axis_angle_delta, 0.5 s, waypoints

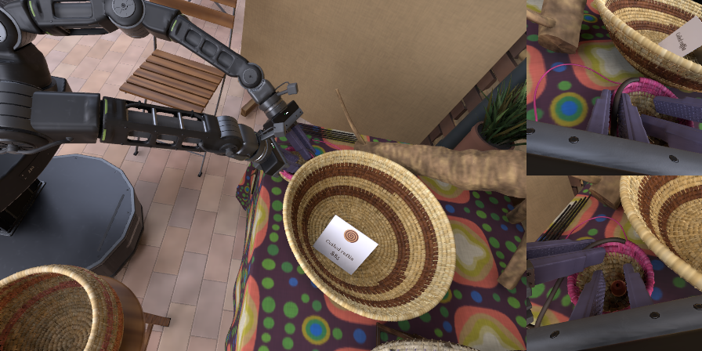R 848 42 46, 73 32 -60, 46 -88 9, 28. L 881 90 46, 75 -44 -50, -50 -86 0, 13. Camera 711 -438 659, 7 57 -82, 98 11 15

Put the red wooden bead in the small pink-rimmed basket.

right position: -7.4 -4.9 7.2; rotation: 0.55 0.60 -0.59 2.3
left position: 0.0 0.0 0.0; gripper: 1.0
